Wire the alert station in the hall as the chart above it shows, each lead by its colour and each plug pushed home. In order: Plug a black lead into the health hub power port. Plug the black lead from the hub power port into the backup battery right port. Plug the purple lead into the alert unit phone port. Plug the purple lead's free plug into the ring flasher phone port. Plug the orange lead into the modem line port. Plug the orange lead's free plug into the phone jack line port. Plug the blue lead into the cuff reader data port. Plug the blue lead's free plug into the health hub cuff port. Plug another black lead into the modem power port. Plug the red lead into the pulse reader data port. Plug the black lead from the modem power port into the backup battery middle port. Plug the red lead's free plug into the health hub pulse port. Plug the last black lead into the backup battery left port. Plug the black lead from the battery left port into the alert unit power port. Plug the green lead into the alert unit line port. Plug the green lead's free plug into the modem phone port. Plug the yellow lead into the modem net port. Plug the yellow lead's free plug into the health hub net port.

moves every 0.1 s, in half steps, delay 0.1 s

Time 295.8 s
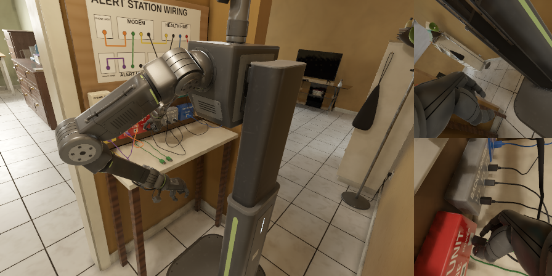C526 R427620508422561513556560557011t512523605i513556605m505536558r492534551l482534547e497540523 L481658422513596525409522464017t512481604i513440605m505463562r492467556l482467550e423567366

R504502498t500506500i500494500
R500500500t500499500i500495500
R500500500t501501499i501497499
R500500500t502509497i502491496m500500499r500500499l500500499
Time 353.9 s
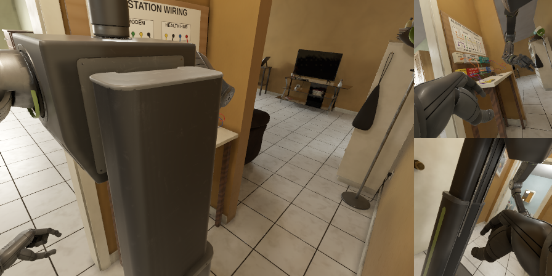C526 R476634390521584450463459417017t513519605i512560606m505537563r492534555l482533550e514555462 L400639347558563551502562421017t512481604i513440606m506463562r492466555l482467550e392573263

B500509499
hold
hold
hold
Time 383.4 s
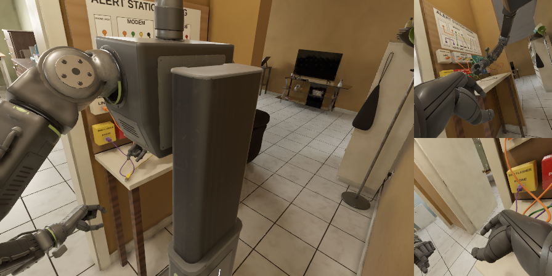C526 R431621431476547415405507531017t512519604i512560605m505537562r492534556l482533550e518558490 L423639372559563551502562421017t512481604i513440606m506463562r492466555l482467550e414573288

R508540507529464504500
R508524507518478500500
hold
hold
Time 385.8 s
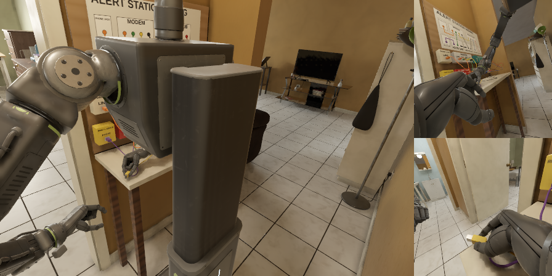C526 R425635428494566425400500508001t513529605i513549606m505537560r492534554l482533548e498558490 L423639372559563551502562421017t512481604i513440606m506463562r492466555l482467550e414573288

Rm500500497r500500498l500500498
Rr500500498l500500498
hold
Rt502517494m500500498r500500498l500501498
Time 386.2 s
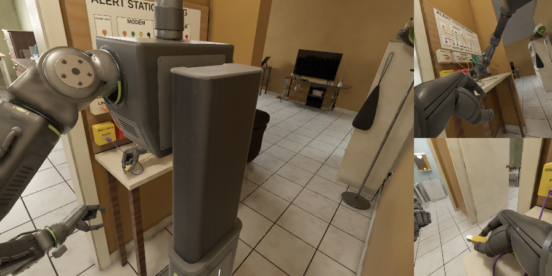C526 R425631429494565425400500508001t512529605i513549606m506537556r492534551l482533545e499556491 L423639372559563551502562421017t512481604i513440606m506463562r492466555l482467550e414573288

R504494498499502498500
R503464496489512492500t502518493i503481492m500500498r500500498
R507434497477524484500
R526420512469538472500m500501498r500501498l500501499
R550424536466548461500i494484493
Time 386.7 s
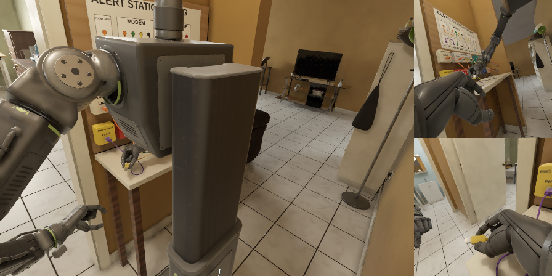C526 R425625428491561421401505515000t510531604i523547606m506537554r492534549l482534544e503554492 L423639372559563551502562421017t512481604i513440606m506463562r492466555l482467550e414573288

R571434562467556454500i492488494
R581446579467562449500
R587458592469564448500
R588468598471564447500i499482492r500501499
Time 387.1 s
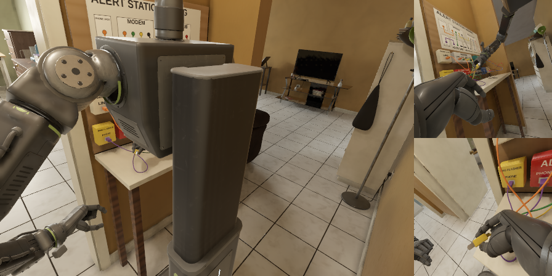C526 R436613438478549416417536542000t504534602i517548606m506538553r492535548l482535543e523546494 L423639372559563551502562421017t512481604i513440606m506463562r492466555l482467550e414573288

R592478598470564450500
R595484595469562453500t508516495
R592486587470556459500t508514495i494486493
R584488580472550464500t509512496i493488495
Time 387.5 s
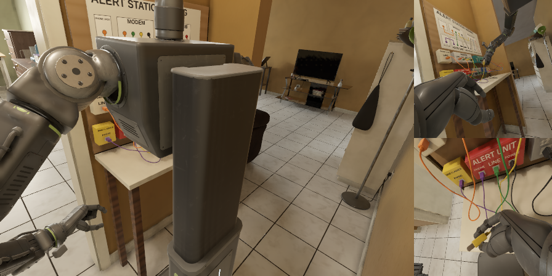C526 R451608457459544420456567559000t505535602i524544605m506538553r492536547l482535543e543535489 L423639372559563551502562421017t512481604i513440606m506463562r492466555l482467550e414573288

R570488569476540472500
R555490556480532481500
R533492533488520488500t510512496i496483492
R516496515
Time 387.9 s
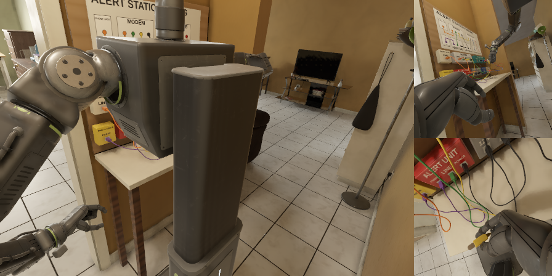C526 R464605470446541426486582556000t503535602i519547606m506538553r492536547l482535543e555530482 L423639372559563551502562421017t512481604i513440606m506463562r492466555l482467550e414573288

hold
hold
R500500500
hold
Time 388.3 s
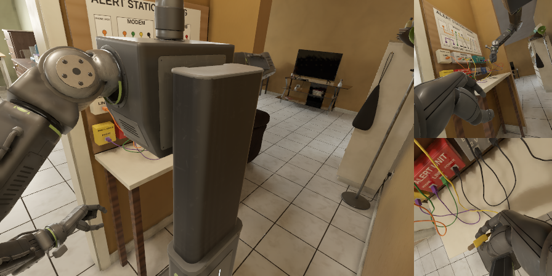C526 R466605472444540428490583554000t503535602i519546606m506538553r492536547l482535543e557529481 L423639372559563551502562421017t512481604i513440606m506463562r492466555l482467550e414573288

hold
hold
R499500498
hold
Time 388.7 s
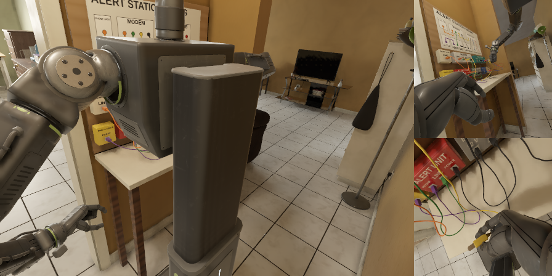C526 R466605472444540428490583554000t503535602i519546606m506538553r492536547l482535543e557529481 L423639372559563551502562421017t512481604i513440606m506463562r492466555l482467550e414573288

hold
hold
hold
hold
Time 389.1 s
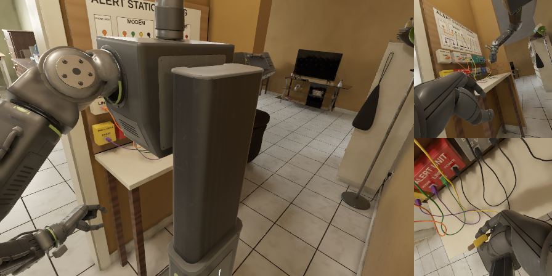C526 R466605472444540428490583554000t503535602i519546606m506538553r492536547l482535543e557529481 L423639372559563551502562421017t512481604i513440606m506463562r492466555l482467550e414573288

hold
hold
R508514512
R516530525
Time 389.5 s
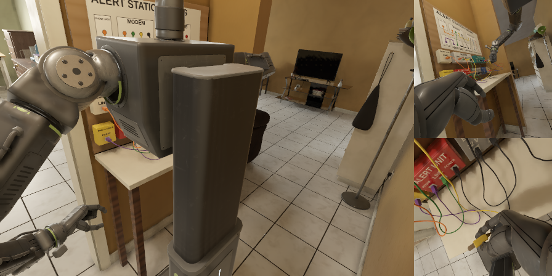C526 R466605472444540428490583554000t503535602i519546606m506538553r492536547l482535543e557529481 L423639372559563551502562421017t512481604i513440606m506463562r492466555l482467550e414573288

R528550542t511512496i497485493
R536562554
R540570563
R540570563t511511497i497486494
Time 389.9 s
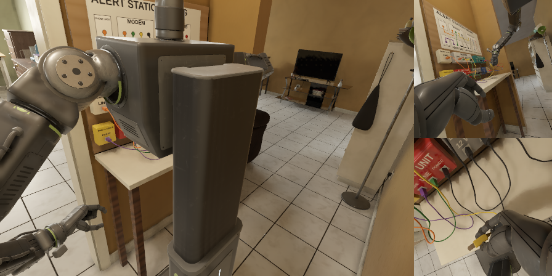C526 R470613479444540427490584554000t503535602i519546606m506538553r492536547l482535543e555530483 L423639372559563551502562421017t512481604i513440606m506463562r492466555l482467550e414573288

R534560555
R528546540
R517528523
hold
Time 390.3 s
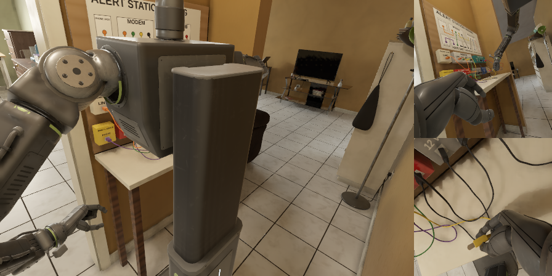C526 R476624489444540427490584554000t503534602i518547606m506538553r492536547l482535543e550534485 L423639372559563551502562421017t512481604i513440606m506463562r492466555l482467550e414573288

hold
hold
hold
hold
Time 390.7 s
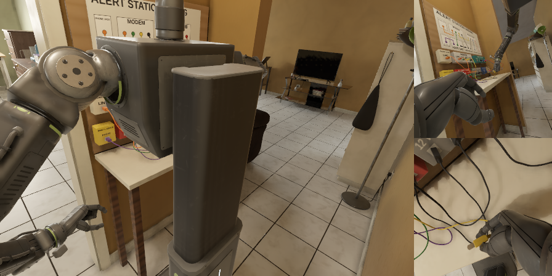C526 R477626491444540428490583554000t503534602i518547606m506538553r492536547l482535543e550534486 L423639372559563551502562421017t512481604i513440606m506463562r492466555l482467550e414573288

hold
hold
R499496498
R499492498t510510498i498487495
R500488500t510509498i498488495
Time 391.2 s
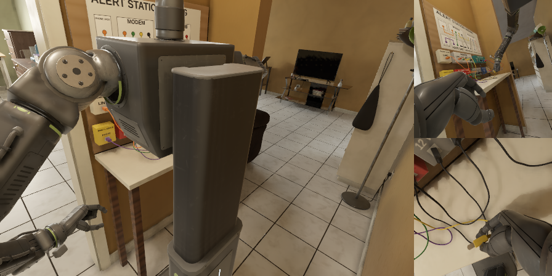C526 R477626491444540428490583554000t503534602i518547606m506538553r492536547l482535543e550534486 L423639372559563551502562421017t512481604i513440606m506463562r492466555l482467550e414573288

R502488499t510508498i499489495
R502488499i500489496
R502488499t508510498i500490497
Rt506510498i500491497
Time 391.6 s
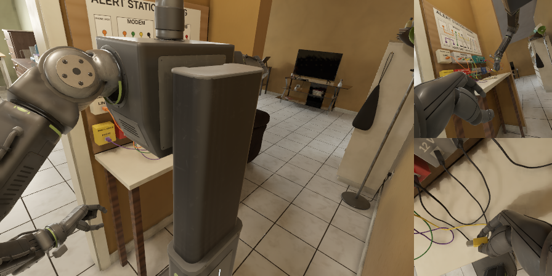C526 R477624491444540428490583554000t504530604i515547606m506538553r492536547l482535543e551534485 L423639372559563551502562421017t512481604i513440606m506463562r492466555l482467550e414573288

R499494498t504510497i501489496
Rt504510497r499500500
Rm500500501
Rt505510498r500500501
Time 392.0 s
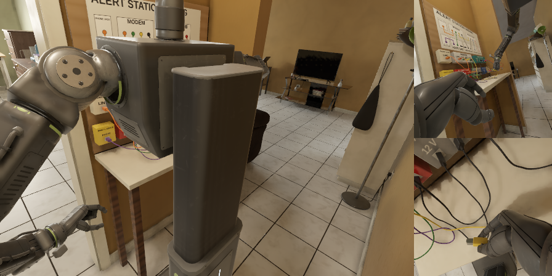C526 R477623491444540428490583554001t505529604i513548606m506538553r492536547l482535543e551533485 L423639372559563551502562421017t512481604i513440606m506463562r492466555l482467550e414573288

Ri502490497
hold
R507494501498504501500t505512497i502489496
R526476512490514498500t504513496i501488495
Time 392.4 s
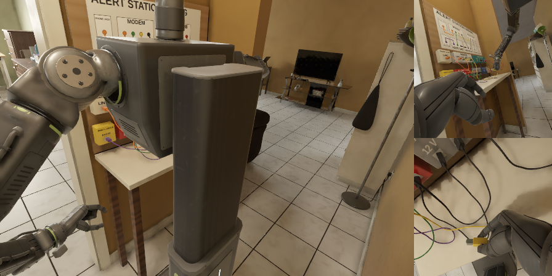C526 R477623491444540428490583554001t505529604i514548606m506538554r492536548l482535543e551533485 L423639372559563551502562421017t512481604i513440606m506463562r492466555l482467550e414573288

R548452526481528498500m500500499r500501499
R565428540471542498500
R573414547462552500500i502488496
R571404557454558502500
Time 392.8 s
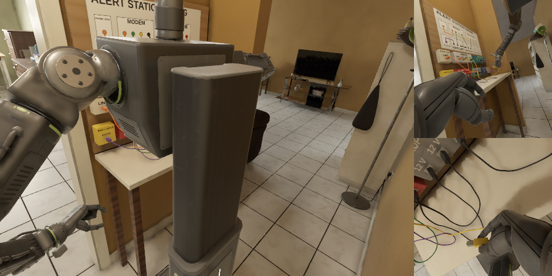C526 R483616496434534433499589546000t502530604i513547605m506538553r492536547l482535543e558529480 L423639372559563551502562421017t512481604i513440606m506463562r492466555l482467550e414573288

R561402564450560506500e546478456
R541404569447560509500e528488471
R512412572444554513500e506498493
R466432578445546515500e474510525
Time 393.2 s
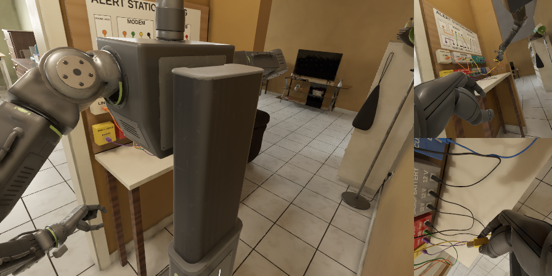C526 R493598508412516455509598516000t502530603i514547606m506538553r492536547l482535543e566525472 L423639372559563551502562421017t512481604i513440606m506463562r492466555l482467550e414573288

R429450584452538516500
R407460588468530517500
R404466587483522515500
R411472579493516512500
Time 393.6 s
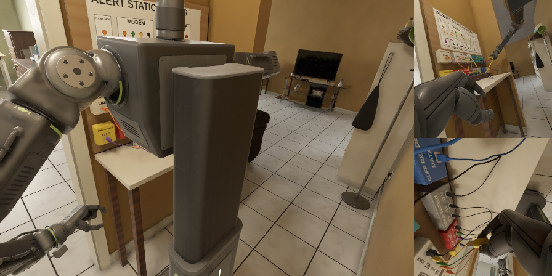C526 R484587523403497477501599485000t502530603i514547606m506538553r492536547l482535543e559527479 L423639372559563551502562421017t512481604i513440606m506463562r492466555l482467550e414573288

R423480567498512510500
R439496553498508505500
R454508539497504504500
R473510522
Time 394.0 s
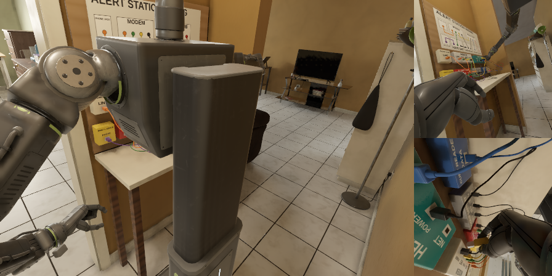C526 R469583537402490485493598481000t502530603i514547606m506538553r492536547l482535543e547531488 L423639372559563551502562421017t512481604i513440606m506463562r492466555l482467550e414573288

hold
hold
hold
hold
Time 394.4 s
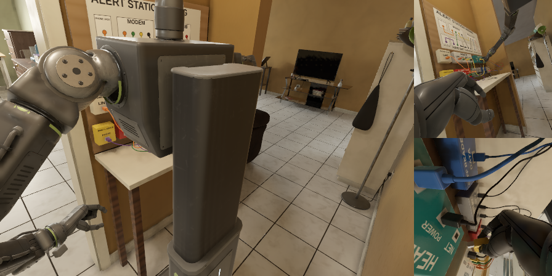C526 R465584540402490485493598480000t502530603i514547606m506538553r492536547l482535543e543533490 L423639372559563551502562421017t512481604i513440606m506463562r492466555l482467550e414573288

hold
hold
R500498500497498499500t507510498i502490496
R501498502495496498500t507509498i501491496
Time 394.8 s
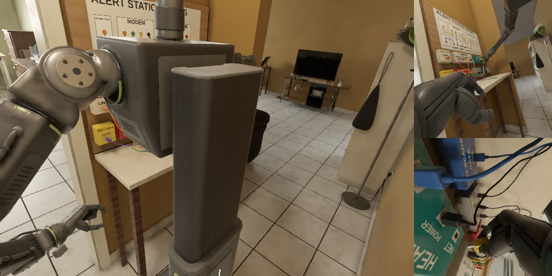C526 R465584540402490485493598480000t502530603i514547606m506538553r492536547l482535543e543533490 L423639372559563551502562421017t512481604i513440606m506463562r492466555l482467550e414573288

R502500504492494497500i501492497m500500501
R502500504489494496500t508508499i501493498r500499501l500500501
R500500504487494495500m500499501
R500498504487494495500t507508499m500499501r500499502
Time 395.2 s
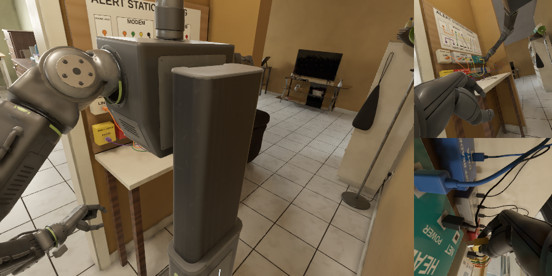C526 R466585541402491483495597475000t503530604i514547606m506538553r492536547l482535543e540534491 L423639372559563551502562421017t512481604i513440606m506463562r492466555l482467550e414573288

Rm500499502
Ri500492497l501499501
Rt505508498
hold
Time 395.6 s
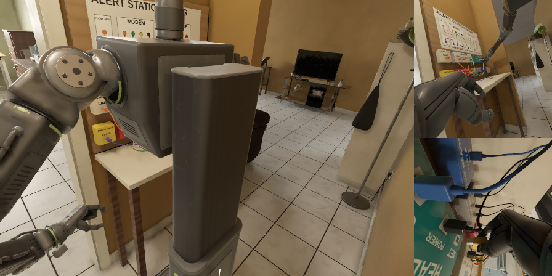C526 R465585541402492481498595469001t505529604i514548606m506537555r492535549l482535544e536534492 L423639372559563551502562421017t512481604i513440606m506463562r492466555l482467550e414573288

Rt505508498
Rr500500501
hold
hold
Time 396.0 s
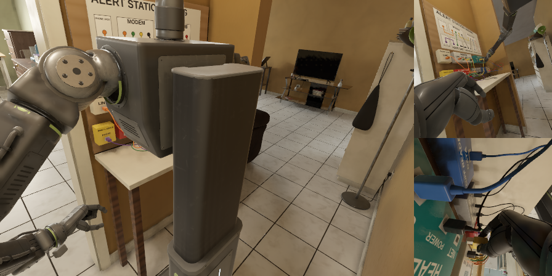C526 R465585541402492481498595469001t506529604i513548606m506537556r492535549l482534545e536534492 L423639372559563551502562421017t512481604i513440606m506463562r492466555l482467550e414573288

hold
hold
hold
hold
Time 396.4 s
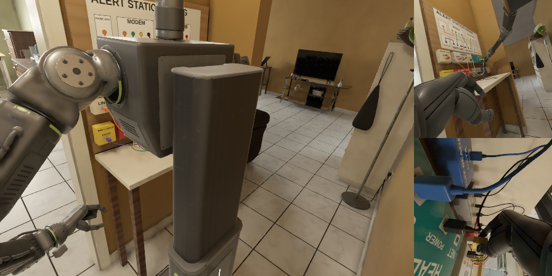C526 R465585541402492481498595469001t506529604i513548606m506537556r492535550l482534545e536534492 L423639372559563551502562421017t512481604i513440606m506463562r492466555l482467550e414573288

hold
hold
hold
hold
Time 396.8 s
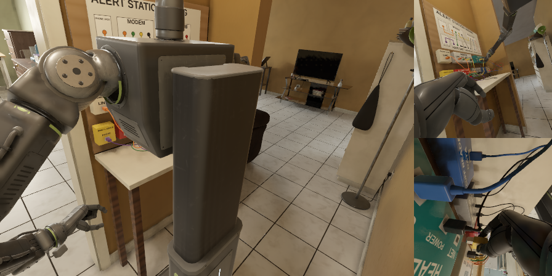C526 R465585541402492481498595469001t506529604i513548606m506537556r492535550l482534545e536534492 L423639372559563551502562421017t512481604i513440606m506463562r492466555l482467550e414573288

hold
hold
hold
hold
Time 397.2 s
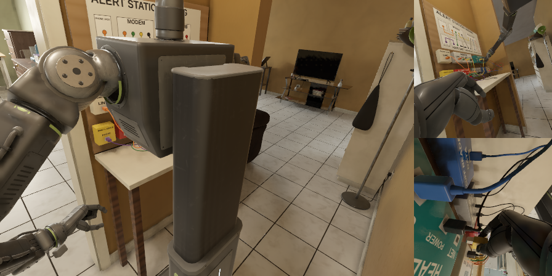C526 R465585541402492481498595469001t506529604i513548606m506537556r492535550l482534545e536534492 L423639372559563551502562421017t512481604i513440606m506463562r492466555l482467550e414573288

hold
hold
hold
hold
